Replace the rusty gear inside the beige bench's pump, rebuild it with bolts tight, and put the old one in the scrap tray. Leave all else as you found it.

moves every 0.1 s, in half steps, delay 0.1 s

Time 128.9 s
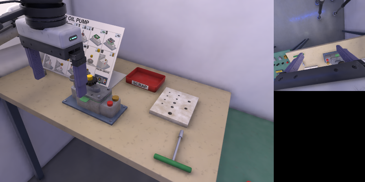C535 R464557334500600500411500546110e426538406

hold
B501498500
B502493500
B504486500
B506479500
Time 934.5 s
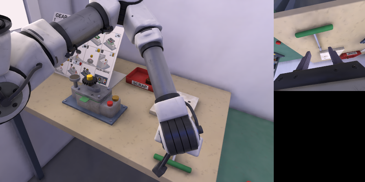C535 R540611346524579557408500540065e494523385

R470424455479502511518e459498528
R469426454479502511500e465510527
R473430456479502511512
R477440463480502510500
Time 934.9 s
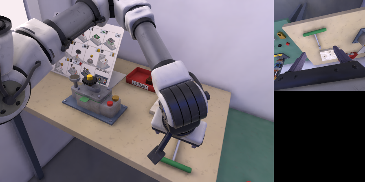C535 R534596337519588544409499542098e486520389

R481448469484500508506
R484458477487500506500
R488466481492500505500
R490478487493500504500
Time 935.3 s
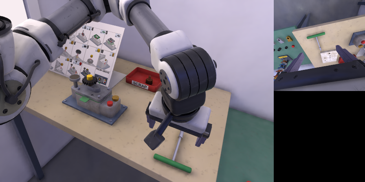C535 R531586331515593535409499542108e481518391

R495488492
hold
R500498500
hold
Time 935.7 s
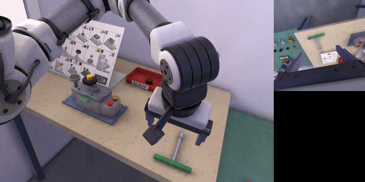C535 R529583329514594532409499542108e481517391

hold
hold
hold
hold
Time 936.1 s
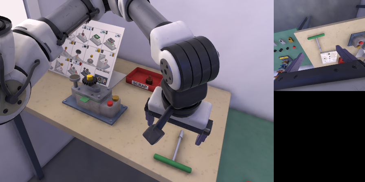C535 R529583329514594532409499542108e481517391

hold
hold
hold
hold
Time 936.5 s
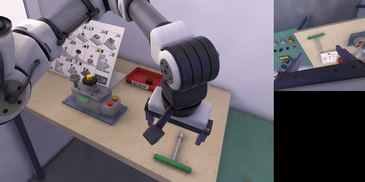C535 R529583329514594532409499542108e481517391

done
